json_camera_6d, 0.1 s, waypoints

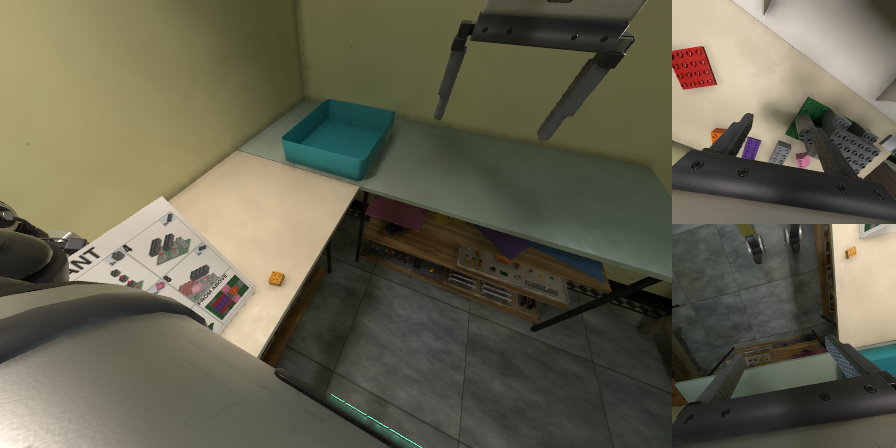R 193 -133 277, 0 64 77, -91 -32 27, 110. L -556 130 504, 0 65 76, -16 75 -64, 82. Base. Head 25 50. Camera 1346, 0 -64 -77
{"right": {"position": [0.193, -0.133, 0.277], "rotation": [-0.424, 0.695, -0.581, -0.906, -0.324, 0.272], "gripper": 0.110}, "left": {"position": [-0.556, 0.130, 0.504], "rotation": [0.987, 0.124, -0.102, -0.161, 0.753, -0.638], "gripper": 0.082}, "base": [0.000, 0.000, 0.000], "head": [0.437, 0.873]}

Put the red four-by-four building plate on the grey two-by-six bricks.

{"right": {"position": [0.192, -0.133, 0.277], "rotation": [-0.423, 0.694, -0.582, -0.906, -0.325, 0.272], "gripper": 0.110}, "left": {"position": [-0.531, 0.080, 0.554], "rotation": [1.000, -0.018, 0.017, 0.024, 0.767, -0.641], "gripper": 0.082}, "base": [0.000, 0.000, 0.000], "head": [0.434, 0.864]}
